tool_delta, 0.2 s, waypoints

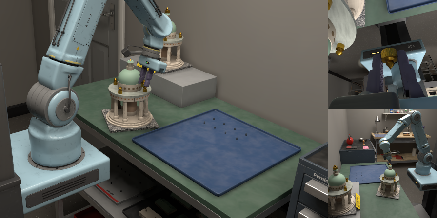R -50 516 1359, -24 95 -21, 65 -1 -76, 20. Camera 729, 2 42 91, 100 -5 0

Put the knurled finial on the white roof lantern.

R503451463500500500480
